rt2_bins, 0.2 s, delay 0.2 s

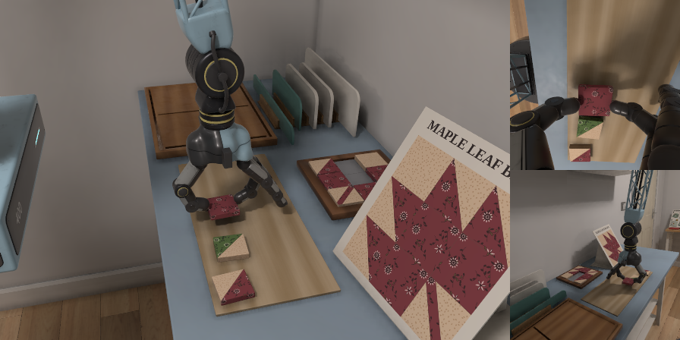R 469 150 45, 2 0 -100, 100 6 2, 48, tips 0 -37 158, 30 111 167, 0 34 160, -30 111 168. Camera 333 -595 598, 22 82 -53, 97 -26 1

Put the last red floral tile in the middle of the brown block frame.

0 132 128 130 128 127 123 201 128 128 128 128 128 128 128 128 128 128 128 128
